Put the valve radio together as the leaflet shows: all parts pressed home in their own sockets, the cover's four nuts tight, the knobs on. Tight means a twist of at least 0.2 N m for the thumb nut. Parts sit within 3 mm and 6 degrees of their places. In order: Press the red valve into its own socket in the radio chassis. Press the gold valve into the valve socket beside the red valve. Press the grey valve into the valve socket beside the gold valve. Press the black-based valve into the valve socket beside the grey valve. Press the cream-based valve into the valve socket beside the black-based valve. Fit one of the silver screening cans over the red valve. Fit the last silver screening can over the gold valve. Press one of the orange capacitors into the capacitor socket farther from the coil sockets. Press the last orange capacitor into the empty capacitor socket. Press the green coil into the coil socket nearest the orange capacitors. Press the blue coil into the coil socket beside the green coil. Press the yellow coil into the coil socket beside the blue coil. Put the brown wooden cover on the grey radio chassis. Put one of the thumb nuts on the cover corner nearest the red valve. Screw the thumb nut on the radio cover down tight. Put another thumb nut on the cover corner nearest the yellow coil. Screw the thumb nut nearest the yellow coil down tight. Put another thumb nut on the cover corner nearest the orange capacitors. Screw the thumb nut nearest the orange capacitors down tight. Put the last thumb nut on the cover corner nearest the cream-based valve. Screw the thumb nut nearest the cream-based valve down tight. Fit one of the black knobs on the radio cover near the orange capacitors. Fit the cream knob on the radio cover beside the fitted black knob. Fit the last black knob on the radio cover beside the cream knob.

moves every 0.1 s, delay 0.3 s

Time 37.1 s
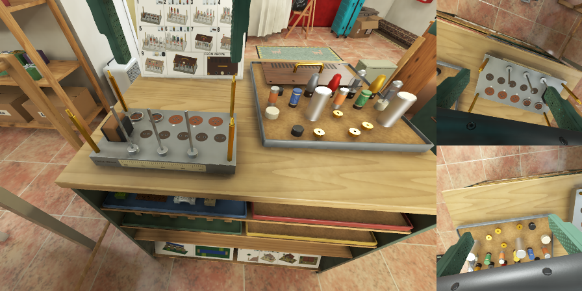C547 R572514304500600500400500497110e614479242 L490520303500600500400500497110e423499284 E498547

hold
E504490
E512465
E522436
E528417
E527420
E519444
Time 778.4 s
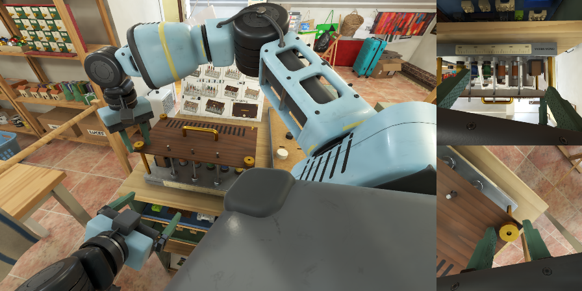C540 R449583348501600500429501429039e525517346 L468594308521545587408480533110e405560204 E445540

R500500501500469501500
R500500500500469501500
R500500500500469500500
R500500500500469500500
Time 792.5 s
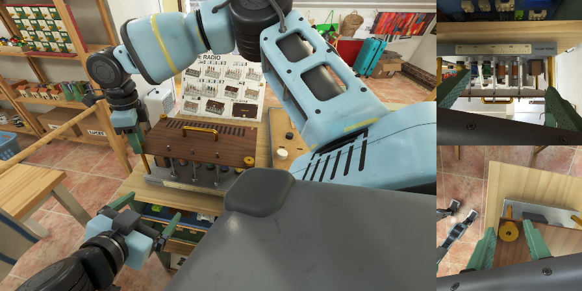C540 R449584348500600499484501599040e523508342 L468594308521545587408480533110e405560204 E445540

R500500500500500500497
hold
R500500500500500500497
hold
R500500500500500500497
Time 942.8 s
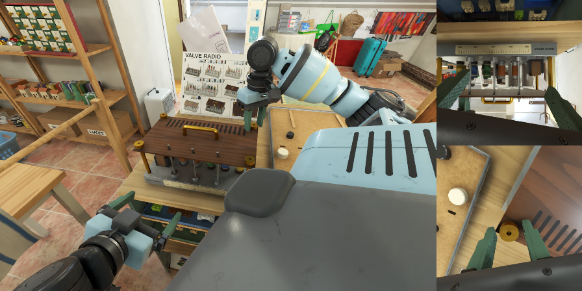C540 R534582371501600499416501446039e598554341 L469593308521545587408480533110e405559204 E445540

R500500500500469500500
R500500500500469500500
R500500500500469500500
R500500500499469500500
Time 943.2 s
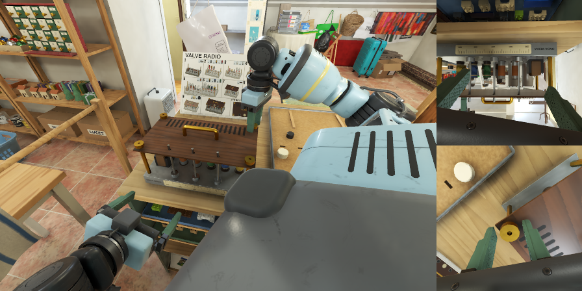C540 R534582371501600500449501414039e598555341 L469593308521545587408480533110e405559204 E445540

R500500500499468500500
R500500500500472500500
R500500500500484500500
hold
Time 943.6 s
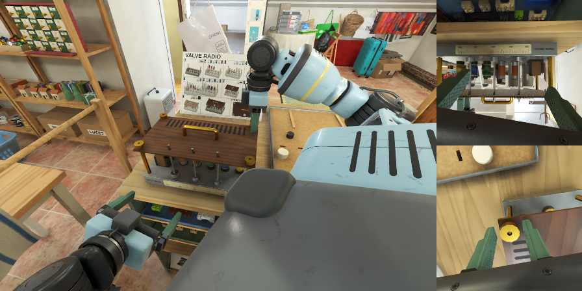C540 R534582371501600500493500400039e598555341 L469593308521545587408480533110e405559204 E445540

hold
hold
R500500499
hold
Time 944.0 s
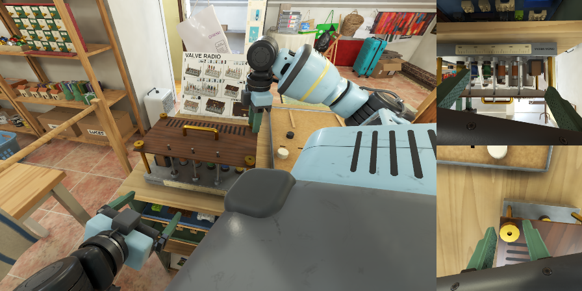C540 R534582371501600500513500401039e598555341 L469593308521545587408480533110e405559204 E445540

hold
R500500500500500500497
hold
R500500500500500500497
R500500500500500500497
R500500500500500500497
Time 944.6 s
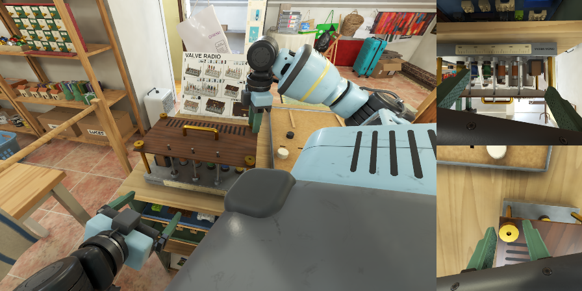C540 R534582371501600500513500401038e598555341 L469593308521545587408480533110e405559204 E445540

R500500500500500500497
R500500500500500500497
R500500500500500500497
R500500500500500500497
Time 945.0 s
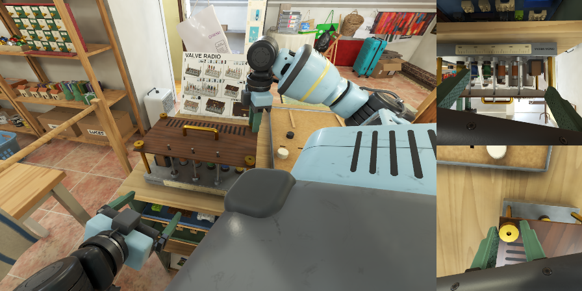C540 R534582371501600500513500401032e598555341 L469593308521545587408480533110e405559204 E445540

R500500500500500500497
R500500500500500500497
R500500500500500500497
hold
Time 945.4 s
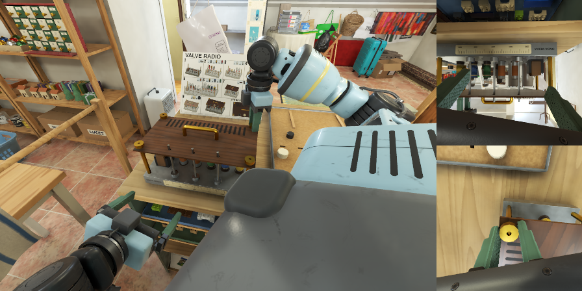C540 R534582371501600500513500401026e598555341 L469593308521545587408480533110e405559204 E445540

hold
R500500500500500500497
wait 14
R500500500500505500500
R500500500500520500500
R500500500500534500500
R500500500501540500500
R500500500501540500500
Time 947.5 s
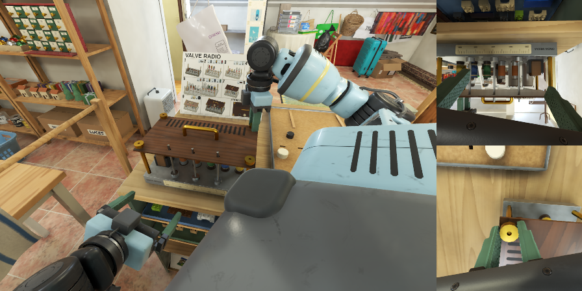C540 R534582371501600500506500400025e598555341 L469593308521545587408480533110e405559204 E445540

R500500500500540500500
R500500500500540499500
R500500500500540499500
R500500500500540500500
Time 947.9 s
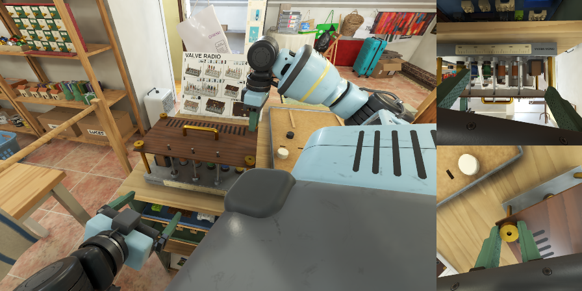C540 R534582371501600500451500413025e598556341 L469593308521545587408480533110e405559204 E445540

R500500500501541500500
R500500500501541499500
R500500500500540499500
R500500500500540500500
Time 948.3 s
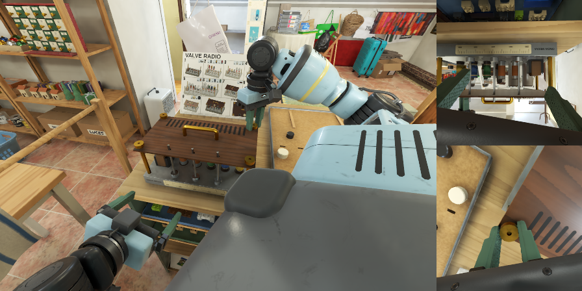C540 R534582371501600499410501456025e598556341 L469593308521545587408480533110e405559204 E445540

R500500500500540500500
R500500500500540500500
R500500500501540499500
R500500500501541499500
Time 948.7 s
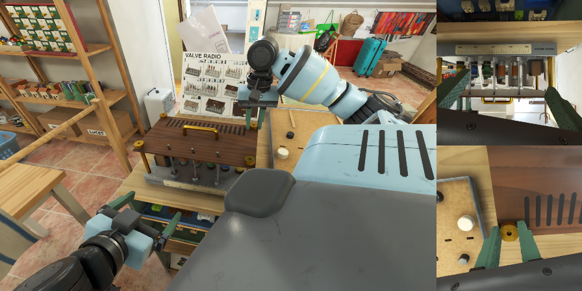C540 R533582371501600499401501514025e598556341 L469593308521545587408480533110e405559204 E445540

R500500500500541500500
R500500500500540500500
R500500500500540500500
R500500500500541499500
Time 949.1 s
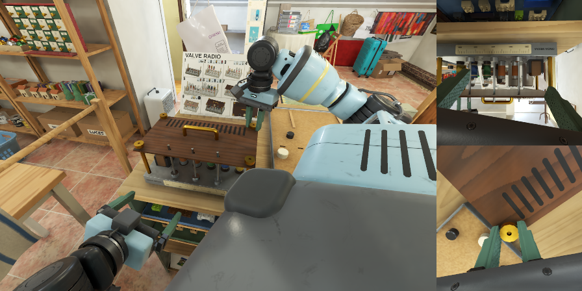C540 R533582371501600499426502567025e597556341 L469593308521545587408480533110e405559204 E445540

R500500500500536499500
R500500500500521500500
hold
hold
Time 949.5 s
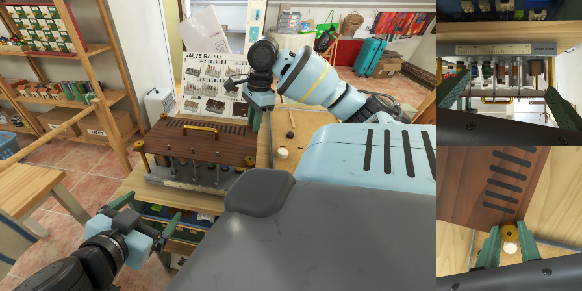C540 R533582371501600498476502597025e597557341 L469593308521545587408480533110e405559204 E445540

R500500500500500500515
R500500500500500500514
hold
hold
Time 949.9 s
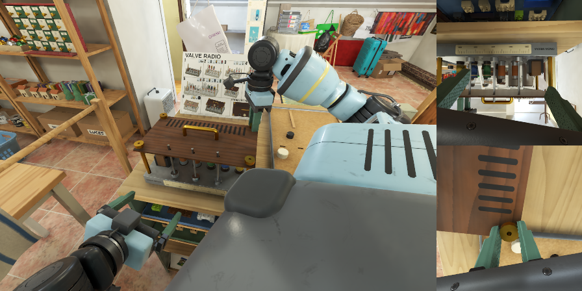C540 R533582371500600498487502599025e597557341 L469593308521545587408480533110e405559204 E445540

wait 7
R500500500500496500500
R500500500500484500500
R500500500500474500500
R500500500500470500500
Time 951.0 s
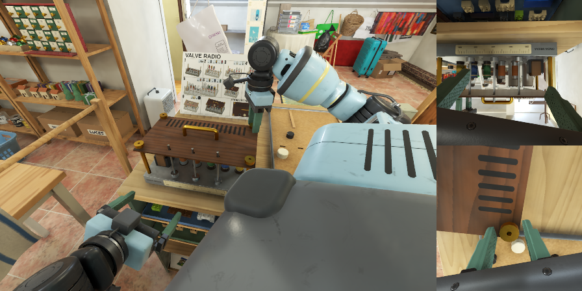C540 R533582371500600498487502599039e597557341 L469593308521545587408480533110e405559204 E445540

R500500500500469500500
R500500500499469500500
R500500500499469500500
R500500500500469501500
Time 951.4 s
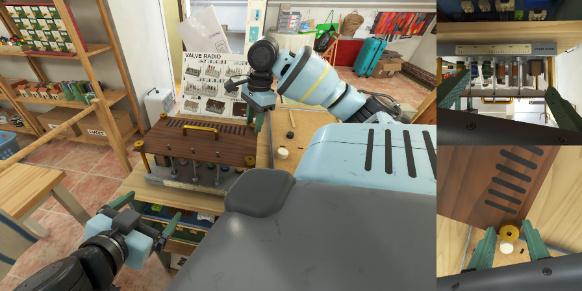C540 R533582371501600498456502590039e597557341 L469593308521545587408480533110e405559204 E445540

R501500500500469501500
R501500500500469500500
R500500500500469500500
R499500500500468500500
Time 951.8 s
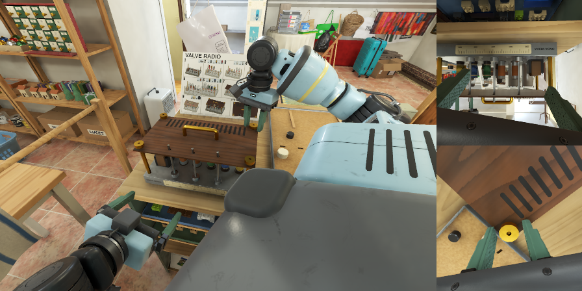C540 R533582371501600498420502561039e597557341 L469593308521545587408480533110e405559204 E445540

R500500500499468500500
R500500500499469500500
R500500500500469500500
R500500500500469501500
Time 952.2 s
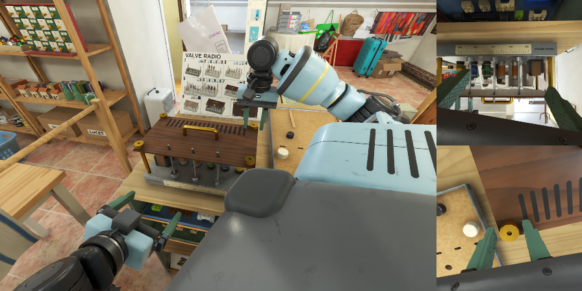C540 R533582371501600499402502518039e597557341 L469593308521545587408480533110e405559204 E445540

R500500500500469501500
R500500500500469500500
R500500500500469500500
R500500500500469500500
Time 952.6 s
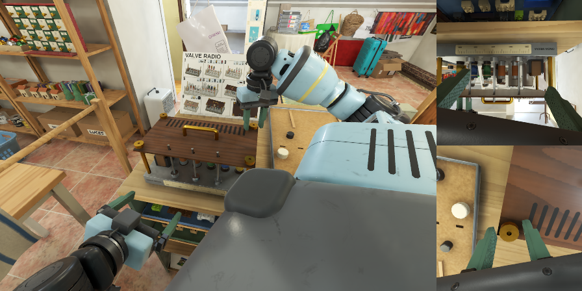C540 R533582371502600499404501472039e597557341 L469593308521545587408480533110e405559204 E445540

R501500500500469500500
R501500500500469500500
R500500500500469500500
R500500500500469500500
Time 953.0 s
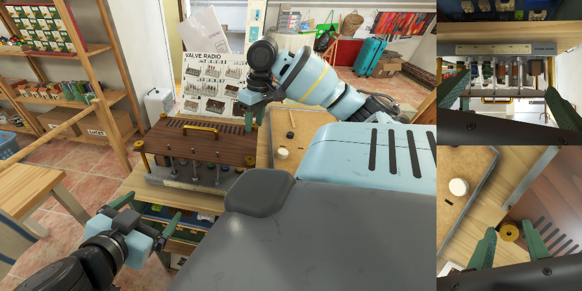C540 R534582371502600499427501432039e597557341 L469593308521545587408480533110e405559204 E445540

R500500500500469500500
R500500500499469500500
R499500500499469500500
R499500500500473500500
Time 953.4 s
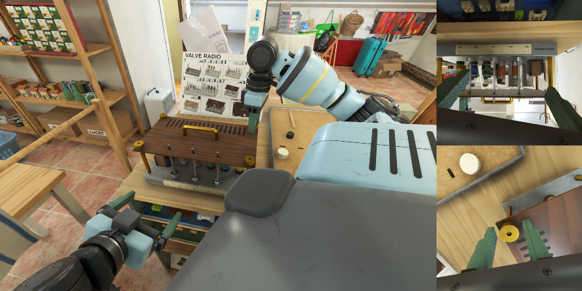C540 R534582371502600500465501406039e597558341 L469593308521545587408480533110e405559204 E445540

R500500500500484500500
hold
hold
hold
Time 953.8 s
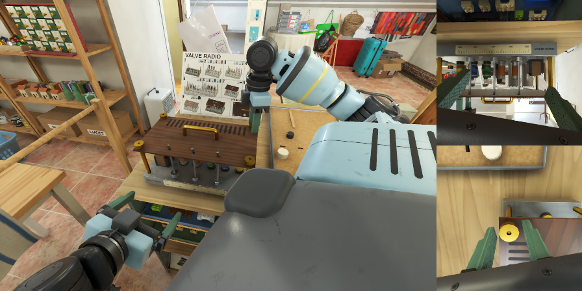C540 R533582371502600500508500400039e597557341 L469593308521545587408480533110e405559204 E445540

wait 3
R500500501500500500497
hold
R500500500500500500497
hold
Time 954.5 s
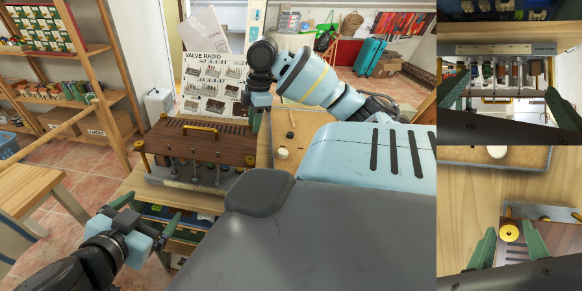C540 R534582371502600500513500401039e597557341 L469593308521545587408480533110e405559204 E445540

R500500500500500500497
hold
R500500500500500500497
hold
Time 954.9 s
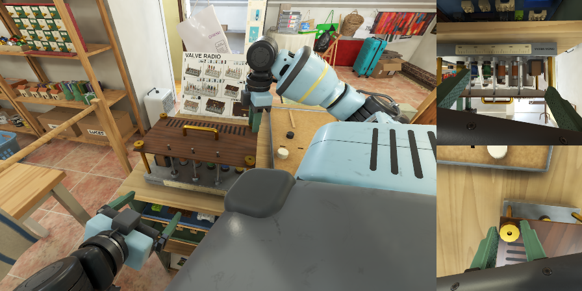C540 R534582371502600500513500401033e597557341 L469593308521545587408480533110e405559204 E445540

R500500500500500500497
hold
R500500500500500500497
hold
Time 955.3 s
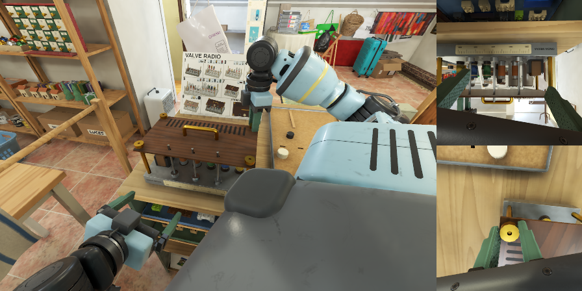C540 R534582371502600500513500401027e597557341 L469593308521545587408480533110e405559204 E445540

R500500500500500500497
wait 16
R500500500500505500500
R500500500501520500500
R500500500501534500500
R500500500500537500500
R500500500500527500500
